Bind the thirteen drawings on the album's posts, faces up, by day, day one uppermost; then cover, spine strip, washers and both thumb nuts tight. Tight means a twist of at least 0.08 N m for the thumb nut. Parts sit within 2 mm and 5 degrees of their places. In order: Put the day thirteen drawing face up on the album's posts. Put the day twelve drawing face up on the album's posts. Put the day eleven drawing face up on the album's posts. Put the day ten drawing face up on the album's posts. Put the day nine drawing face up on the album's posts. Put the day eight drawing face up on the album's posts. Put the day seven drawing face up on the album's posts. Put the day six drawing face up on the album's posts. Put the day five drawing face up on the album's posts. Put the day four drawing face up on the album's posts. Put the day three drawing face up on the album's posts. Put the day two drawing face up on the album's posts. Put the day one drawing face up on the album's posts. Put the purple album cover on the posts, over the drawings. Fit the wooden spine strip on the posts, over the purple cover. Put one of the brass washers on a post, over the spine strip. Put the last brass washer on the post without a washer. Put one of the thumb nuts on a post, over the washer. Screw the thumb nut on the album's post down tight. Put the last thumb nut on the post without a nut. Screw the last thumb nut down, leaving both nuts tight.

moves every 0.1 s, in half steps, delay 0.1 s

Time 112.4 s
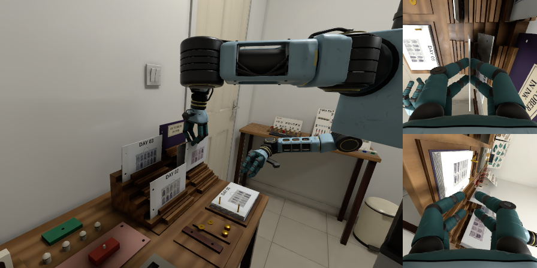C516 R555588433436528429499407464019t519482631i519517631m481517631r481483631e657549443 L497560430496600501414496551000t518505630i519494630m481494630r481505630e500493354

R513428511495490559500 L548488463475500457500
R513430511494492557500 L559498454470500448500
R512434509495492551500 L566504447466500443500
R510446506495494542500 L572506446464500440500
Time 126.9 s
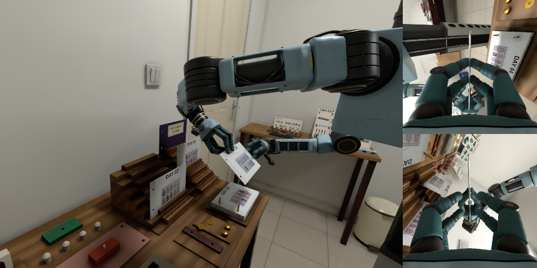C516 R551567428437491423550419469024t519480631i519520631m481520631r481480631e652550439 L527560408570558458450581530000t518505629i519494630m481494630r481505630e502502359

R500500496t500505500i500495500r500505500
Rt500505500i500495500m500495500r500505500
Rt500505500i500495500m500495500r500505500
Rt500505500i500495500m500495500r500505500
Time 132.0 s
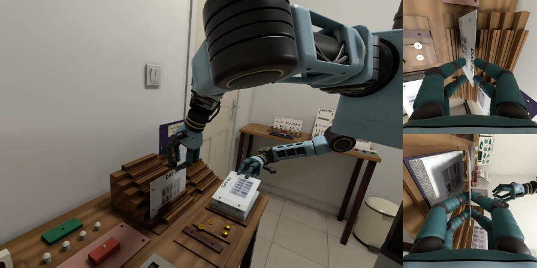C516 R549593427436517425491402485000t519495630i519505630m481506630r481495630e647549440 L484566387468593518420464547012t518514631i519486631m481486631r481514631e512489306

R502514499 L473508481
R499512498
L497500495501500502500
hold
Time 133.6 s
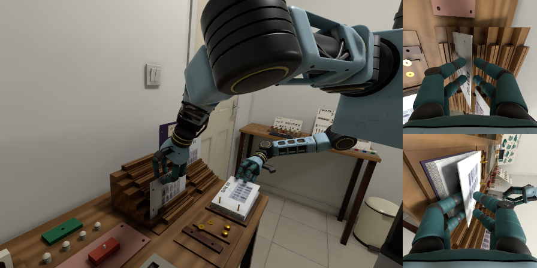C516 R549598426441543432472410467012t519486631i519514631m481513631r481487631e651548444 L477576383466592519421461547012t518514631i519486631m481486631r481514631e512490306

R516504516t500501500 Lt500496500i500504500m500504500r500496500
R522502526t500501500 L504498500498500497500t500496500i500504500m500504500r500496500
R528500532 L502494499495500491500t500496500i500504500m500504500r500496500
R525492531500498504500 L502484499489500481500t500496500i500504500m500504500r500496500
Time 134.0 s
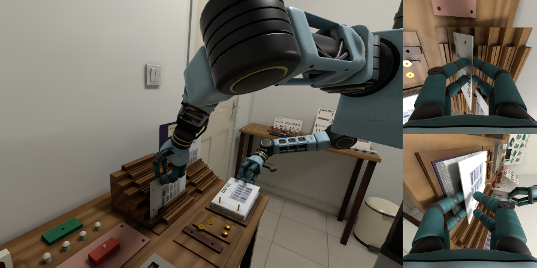C516 R551599428443548433469412464012t519486631i519514631m481514631r481486631e652547446 L477576383466592519421461547002t518509631i519490631m481491631r481509631e512490307

R520482526500498512500 L500474500482500469500t501500500i500501500m500501500r500499500
R515468517498496524500 L501460502477500460500t500489494i500518491m500519490r500482491
R513456511498494536500 L504448502474500455500t500478486i500534476m500534475r500467476
R513442511497492546500 L506440503478500462500t500470478i500542463m500542462r500459463
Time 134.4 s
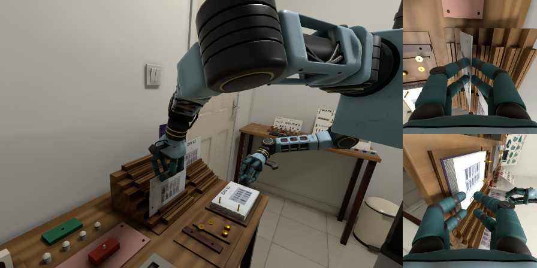C516 R553596432440544433476410463012t519486631i519514631m481514631r481486631e655547447 L477573383481598510416479550000t519507630i519493630m481493631r481507631e510490309

R515434510497490553500t500494500i500506500m500506500r500494500e521506492 L513440506483500471500i500540464m500540463
R515428510497490558500 L524448514486500476500t500473481m500540464r500461465
R516426507496490560500 L538458522485500474500
R514426508496490560500r500497500 L559472533480500466500
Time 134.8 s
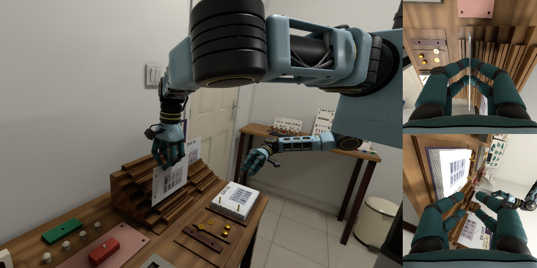C516 R555586434435526429502407464021t519481631i519518631m481518631r481482631e659548446 L479564384498600500414498551000t519505629i519494630m481494630r481505630e507490314

R512428512495490559500 L580484541475500457500
R510432513496490556500 L601492549470500448500e465506595
R509438511495490551500 L615496557466500443500
R509450507497492541500 L620496562464502442500
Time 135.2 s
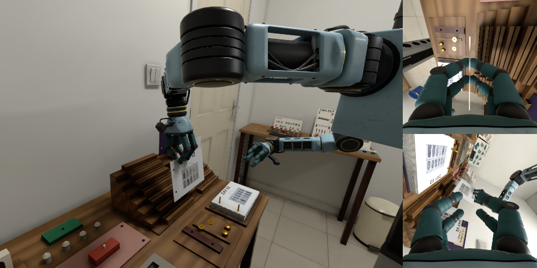C516 R557575435434504425532411467024t519480631i519520631m481520631r481480631e659549444 L491562390520597487416524549000t519505629i519494630m481494630r481505630e503491324

R508462505498494532500 L622496565463500441500
R505476501498496520500 L623498567464500440500
L623498567464500440500
L612496560467500445500
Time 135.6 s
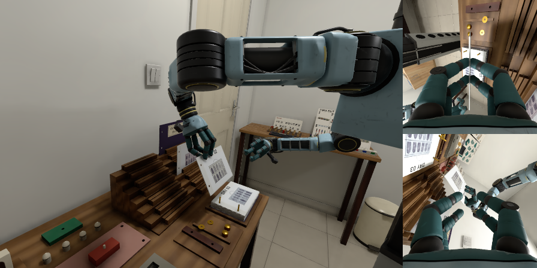C516 R557569436437492423547417469024t519480631i519520631m481520631r481480631e656549443 L510561400549582469430558541000t519505629i519494630m481494630r481505630e499494342

R503498498 L598494549472500452500
L574492535479500464500
L551494523488500475500
L530496512
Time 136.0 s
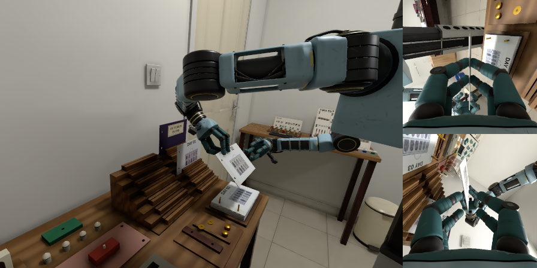C516 R557568436437491423548418470024t519480631i519520631m481520631r481480631e656549443 L525560407567562458447579531000t519505629i519494630m481494630r481505630e501500358

hold
hold
L504498500499498498500
hold
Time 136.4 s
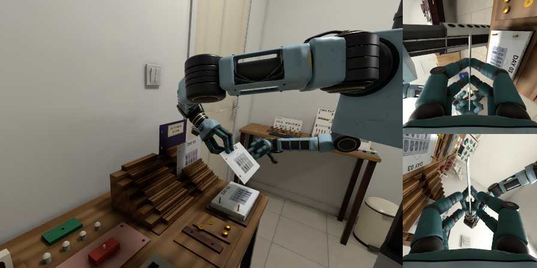C516 R557568436437491423548418470024t519480631i519520631m481520631r481480631e656549443 L527560409569558458450581530000t519505629i519494630m481494630r481505630e502501361

hold
R499498494501500502500 L502498499t500474482i500540463
R494498485
R483498471502500503500
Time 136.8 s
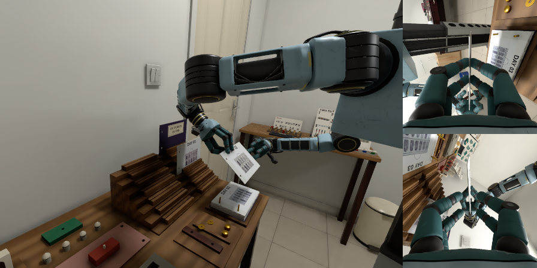C516 R557568436437491423549418470024t519480631i519520631m481520631r481480631e655549443 L527560409570558458450582529000t519505629i519494630m481494630r481505630e502501361

R471498459500500504500
R466496455501502506500
R467496457
R477494469
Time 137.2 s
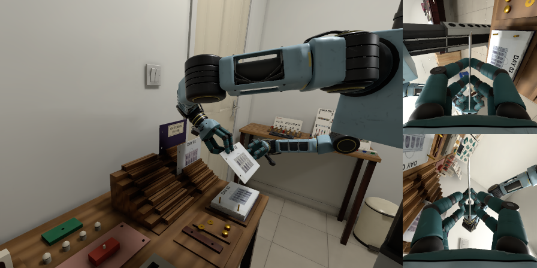C516 R553568430437490423550419469024t519480631i519520631m481520631r481480631e653550441 L527560409570558458450582529000t519505629i519494630m481494630r481505630e502501361

R487496482501500502500t500505500i500495500m500496500r500505500
R495496491
Rt500505500m500496500r500505500
Rt500505500i500495500m500496500r500505500
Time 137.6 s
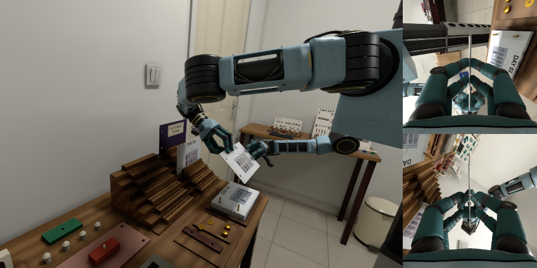C516 R550568427437490423551420469016t519484631i519516631m481517631r481484631e651550439 L527560409570558458450582529000t519505629i519494630m481494630r481505630e502501361

Rt500505500i500495500m500496500r500505500
Rt500505500i500495500m500496500r500505500 Lt500475483m500540463
Rt500505500i500495500m500496500r500505500
Rt500505500i500495500m500496500r500505500
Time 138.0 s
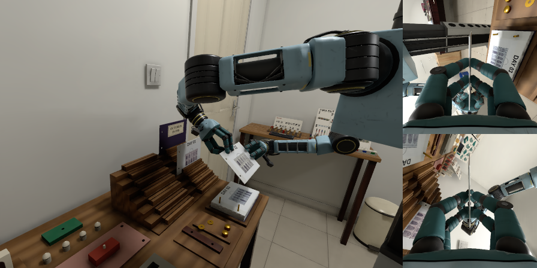C516 R550568427437490423551420469005t519490631i519511631m481513631r481489631e651550439 L527560409570558458450582529000t519505629i519494630m481494630r481505630e502501361

Rt500505500i500495500m500496500r500505500
Rt500502500i500495500m500496500r500505500
Rt500500499i500500499m500496500
Ri500500499m500495500r500500499
Rt500508496i500489495m500491496r500511495 L502498499t500480488i500533474m500533475r500468476
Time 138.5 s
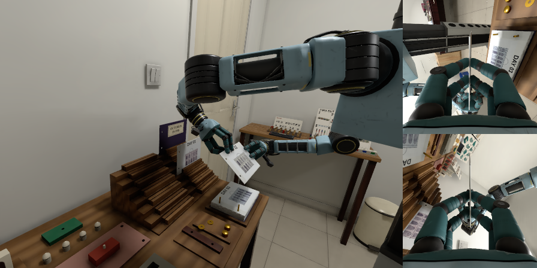C516 R550568427437490423551420469000t519492631i519509632m481509631r481493632e651550439 L527560409570558458450582529000t519505629i519494630m481494630r481505630e502501361

Rt500520490i500470483m500474484r500528482 L495492503t500493497i500513494m500513494r500488494
Rt500530481i500459467m500462468r500541466 L486486508t500501500i500499500m500499500r500501500
Rt500531478i500457462m500459463r500543461 L479478512502500503500t500503500i500497500m500497500r500503500
R505502501501500497500 L475474512504500507500t500505500i500495500m500495500r500505500
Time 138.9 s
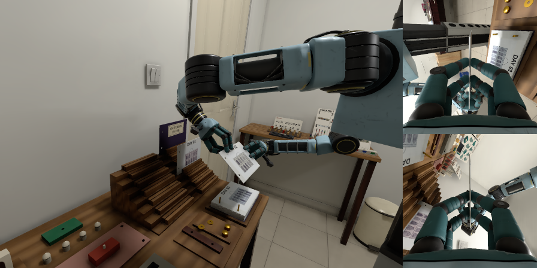C516 R550567427437490423551420469000t519495630i519506631m481506630r481495631e651550439 L526559409570557458451582529000t518507630i519492631m481492631r481507630e502501361

R505508501498500492500m500460464r500541462 L478474510510500517500t500511501i500489500m500489500r500511500
R504514502496500486500 L487478505517500529500t500511501
R505524504494502478500e505496513 L496482500525500543500t500507501e484456454
R508532505492502470500 L502484496533500555500m500497500
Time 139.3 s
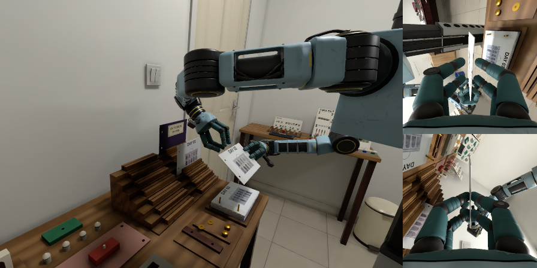C516 R550569427437492423547417470000t519495630i519506631m481506630r481495631e651550439 L522555411564566461443575534018t518518630i519483631m481483631r481516630e501498360

R509540507489504462500 L508484493537500562500
R510544508487504459500 L509486492540500567500t500496500i500504500m500505500r500497500
R508548509486504457500 L511486491543500570500
R506550510486504457500 L513488490543500570500
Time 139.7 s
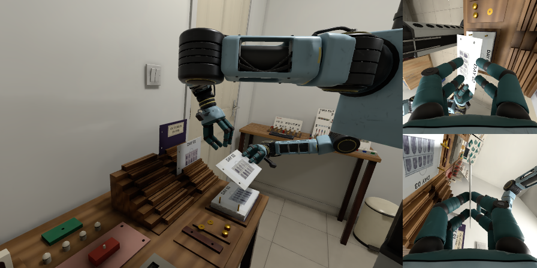C516 R551576429434500424530408474000t519495630i519506631m481506630r481495631e653550441 L522554410537590476423544545018t518517631i519482631m481483631r481517630e499491349

R505550509486504457500 L513490490542500568500i500504499m500504499r500497500
R505548509488504456500 L513492490541500566500t500490496i500516493m500516493r500484494
R506544506488502460500 L513494490536502558500t500497499i500505498m500506498r500496499
R506536503490502464500 L510492494531502549500t500491496i500514494m500514494r500487494
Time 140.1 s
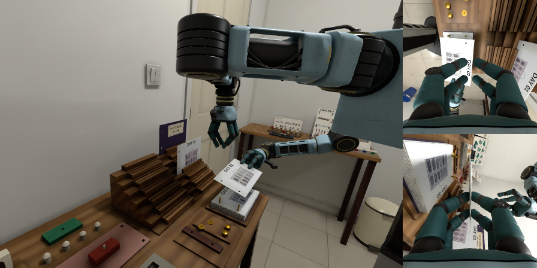C516 R551584430434510425507402480000t519495630i519506631m481506630r481495631e652549442 L522554409501600497414502550003t518510629i519492628m481492628r481509629e500488338

R505528501492502475500 L509494495520500534500t500505503i500493504m500492503r500506503
R504518500496502481500 L505496497513500522500i500492504r500506503
R503510501
hold
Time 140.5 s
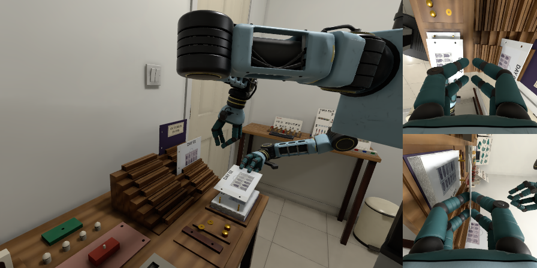C516 R552588430436516425493401485000t519495630i519506631m481506630r481495631e651548443 L523553409482598509416480550008t518513631i519489630m481489630r481512630e500488335

R503500501499500498500 Lm500498501
hold
Rt500529480m500460463
hold
L503498501
R500500496 L499500505501500502500
R498502489500498500500 L491502512502500503500
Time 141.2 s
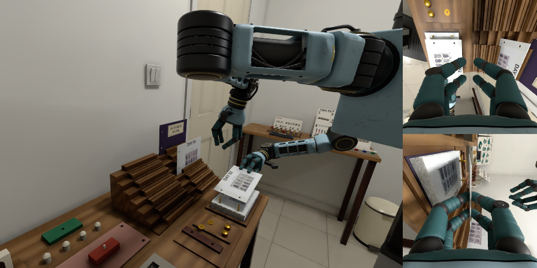C516 R552589430436517425492401485000t519495630i519506631m481506630r481495631e651548443 L523553409481598510416479550012t518514631i519486631m481486631r481514631e500489335

R496504481 L475504524503500505500
R493506476500496500500 L459506536504500507500
R493508476500496500500 L442510551505500509500
R495508480 L431514559507500512500e495498535
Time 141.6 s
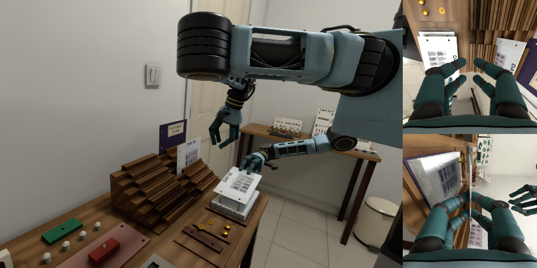C516 R551590428436517425492401485000t519495630i519506631m481506630r481495631e650548442 L519553412479597511416477549012t518514631i519486631m481486631r481514631e500489336

R499512487 L421514567507500512500
R501516495 L417512568508500514500
R502514499 L416512570508500514500
R499512503 L418512569511500514500
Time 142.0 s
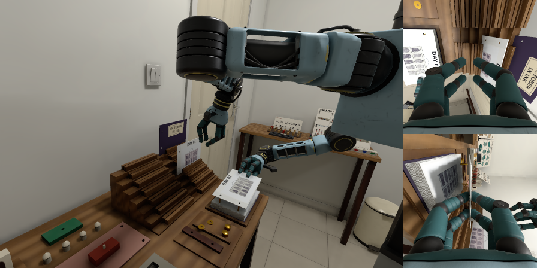C516 R550591426437517424492401485000t519495630i519506631m481506630r481495631e648548441 L507556422474596513418471549012t518514631i519486631m481486631r481514631e499489342

R504510500 L426510564510500513500
R508512498 L436506556509500511500
R508512498 L453504542506500510500
R504512500 L468502528
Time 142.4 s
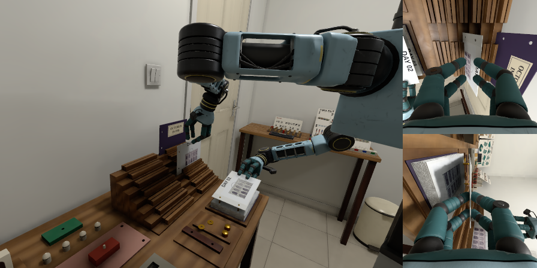C516 R550594426438517424492401485000t519495630i519506631m481506630r481495631e646548441 L495558432469593517420464547012t518514631i519486631m481486631r481514631e499490348

R500510500
R500508500m500460462
hold
hold
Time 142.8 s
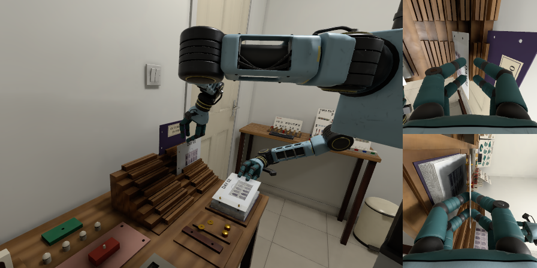C516 R550596426438517424492401485000t519495630i519506631m481506630r481495631e645548440 L491558435466592519421461547012t518514631i519486631m481486631r481514631e499490351

L503498501
hold
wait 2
R502498499505500497500t500522486i500465473m500466473r500534473 L502502499
R500500500509500492500t500508496i500486493m500487493r500513493 L502508499
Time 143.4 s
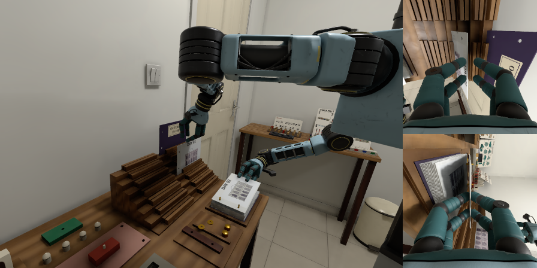C516 R550596426438517424492402485000t519495630i519506631m481506630r481495631e644547440 L490558436465592519421461547012t518514631i519486631m481486631r481514631e499490351

R499500498516500484500t500499500i500501500m500501500r500499500 L499518498
R501502497522500478500t500497500i500503500m500503500r500497500e526494524 L499528498
R500504496528500472500t500495500i500505500m500505500r500495500 L499534498
R499506494529502471500t500493500i500506500m500507500r500493500 L501534497
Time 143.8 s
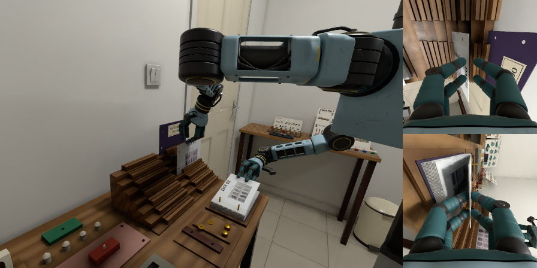C516 R549596426439527425485404478000t519493631i519508631m481509631r481493631e647548442 L490561435466592519421461547012t518514631i519486631m481486631r481514631e499491351

R498506492525502476500t500494500 L501526497
R500506496519502482500m500503500 L501516497t500494500i500505500m500505500r500495500
R506502506t500499500i500501500
R513500518506500494500 Lt500494500i500505500m500505500r500495500
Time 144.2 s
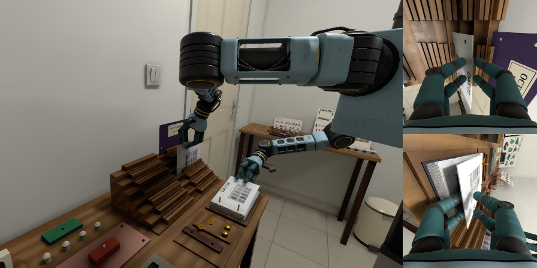C516 R549598425444545431472411465012t519486631i519514631m481515631r481486631e650546446 L490565435466592519421461547010t518513631i519487631m481486631r481513631e499493352

R522500529 L503498501499500498500t500494500i500505500m500505500r500495500
R529498537 L503494501496500493500t500497500i500505500m500505500r500495500
R527492533500498507500 L503486501489500481500t500494497i500509496m500508496r500492496
R522484526499498514500 L500476500481500467500t500482489i500527484m500526484r500475484
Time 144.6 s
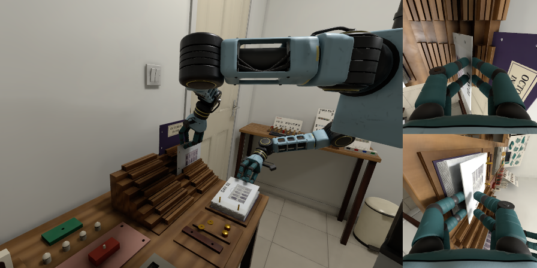C516 R551598429445548432470412463013t519486631i519514631m481514631r481486631e652545448 L490566435467592518420462547000t518507632i519491632m481491632r481508632e499493352

R516470516498496524500 L502460499476500459500t500472480i500539468m500539468r500462469e502480536
R513456511497496534500 L502446499475500457500t500470477i500542462m500541463r500460464
R513442511496494544500 L505438497479500464500t500471478i500541463
R516434511497492553500t500494500i500506500m500506500r500494500 L510440497484500470500
